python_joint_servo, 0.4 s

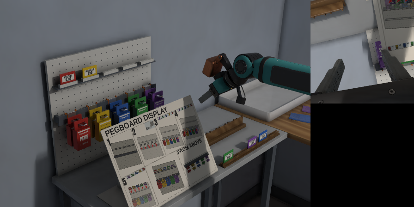R joints -4 -17 110 7 42 -9, 641 56 1081, 70 12 -70, -17 99 1, 70. Camera -416 1041 1672, 75 -53 -40, -57 -82 0
arm.servo_j([-0.067, -0.289, 1.912, 0.114, 0.733, -0.154])
arm.gripper.move(0.070)

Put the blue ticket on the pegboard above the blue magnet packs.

arm.servo_j([0.183, -0.330, 2.044, 0.382, 0.706, -0.546])
